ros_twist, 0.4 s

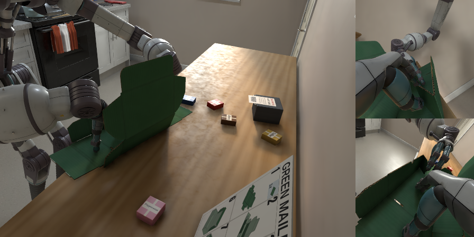R 619 -177 871, -6 4 -100, 9 100 3, 119, tips 22 -10 151, 30 129 154, 6 130 155. L 634 -21 920, -7 -54 -84, 11 83 -54, 70, tips 21 -13 153, 30 -104 155, 6 -103 154. Base. Camera 1086 -780 1416, -29 80 -52, 92 38 7

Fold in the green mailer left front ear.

right_twist: {linear: {x: 0.000, y: 0.000, z: 0.000}, angular: {x: 0.00, y: 0.00, z: 0.00}}
right_gripper: {position: 0.117}
right_thumb: {thumb_x: 0.000, thumb_y: 0.000, thumb_z: 0.000}
right_index: {index_x: 0.000, index_y: 0.000, index_z: 0.000}
right_middle: {middle_x: 0.000, middle_y: 0.000, middle_z: 0.000}
left_twist: {linear: {x: 0.065, y: 0.023, z: -0.008}, angular: {x: 0.46, y: -0.22, z: -0.01}}
left_gripper: {position: 0.103}
left_thumb: {thumb_x: 0.001, thumb_y: 0.045, thumb_z: -0.002}
left_index: {index_x: 0.000, index_y: -0.034, index_z: -0.002}
left_middle: {middle_x: 0.000, middle_y: -0.035, middle_z: 0.000}
cmd_vel: {linear: {x: 0.000, y: 0.000}, angular: {z: 0.000}}
